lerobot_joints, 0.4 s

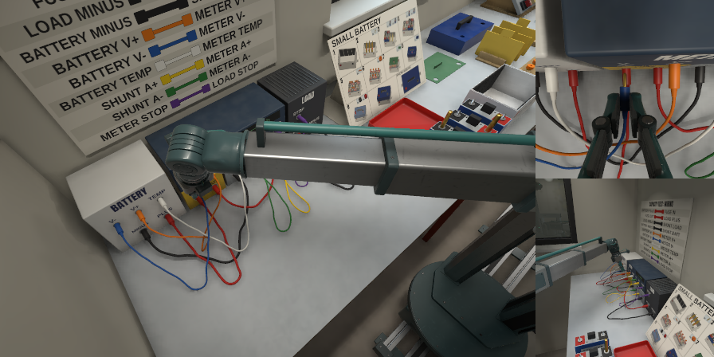R joints 44 92 203 203 -15 -77 47, 671 -686 125, 0 -36 -93, -100 -1 0, 11. Torso joints 680. Base. Camera 753 -233 700, -33 -51 -80, -79 61 -6
{"j1.pos": 44.3, "j2.pos": 91.8, "j3.pos": 202.6, "j4.pos": 202.6, "j5.pos": -15.4, "j6.pos": -76.8, "j7.pos": 46.8, "grip.pos": 11, "t1.pos": 680.0, "forward.pos": 0.0, "left.pos": 0.0, "turn_left.pos": 0.0}

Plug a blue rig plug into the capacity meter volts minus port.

{"j1.pos": 44.5, "j2.pos": 91.7, "j3.pos": 203.7, "j4.pos": 203.7, "j5.pos": -15.3, "j6.pos": -76.7, "j7.pos": 46.6, "grip.pos": 0, "t1.pos": 680.0, "forward.pos": 0.0, "left.pos": 0.0, "turn_left.pos": 0.0}
